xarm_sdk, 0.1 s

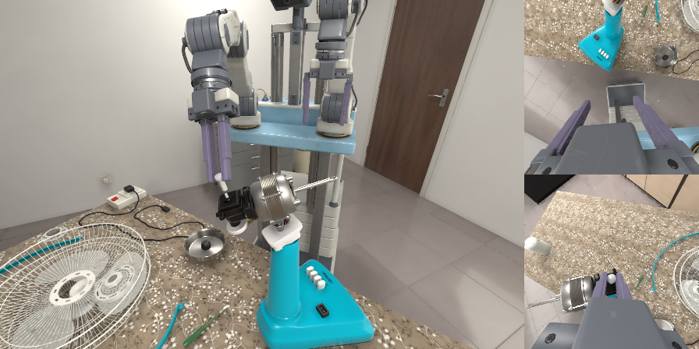R 906 44 478, 46 25 -85, 8 -97 -24, 15. L 598 176 506, 0 0 -100, 0 -100 0, 80. Camera 1220 240 666, -83 -31 -46, -34 94 -2
right.set_servo_cartesian([906.0, 44.2, 477.7, -164.2, -28.0, -2.5])
right.set_gripper_position(164)
left.set_servo_cartesian([597.6, 175.7, 505.8, -180.0, 0.0, 0.0])
left.set_gripper_position(850)

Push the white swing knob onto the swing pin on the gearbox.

right.set_servo_cartesian([906.2, 43.9, 476.0, -164.0, -27.6, -2.6])
right.set_gripper_position(0)
left.set_servo_cartesian([597.5, 175.6, 505.8, -180.0, 0.0, 0.0])
